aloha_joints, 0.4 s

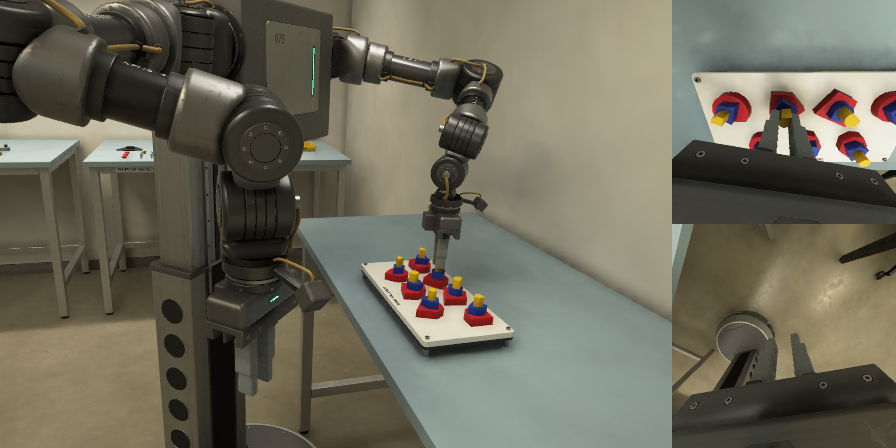R joints 83 78 -102 122 -75 -11 135, 345 -477 1006, 0 0 -100, -4 -100 0, 20. L joints 83 21 -114 110 -67 -14 23, 427 155 941, 0 1 -100, 44 -90 -1, 14. Torso joints 889. Base. Camera 614 -898 1357, -37 88 -31, 91 40 4
[1.454, 0.362, -1.987, 1.916, -1.176, -0.249, 0.407, 0.13, 1.455, 1.365, -1.779, 2.126, -1.309, -0.188, 2.350, 0.18, 0.889, 0.000, 0.000, 0.000]

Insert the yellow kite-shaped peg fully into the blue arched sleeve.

[1.442, 0.361, -1.991, 1.903, -1.169, -0.257, 0.396, 0.10, 1.455, 1.365, -1.779, 2.126, -1.309, -0.188, 2.350, 0.18, 0.889, 0.000, 0.000, 0.000]
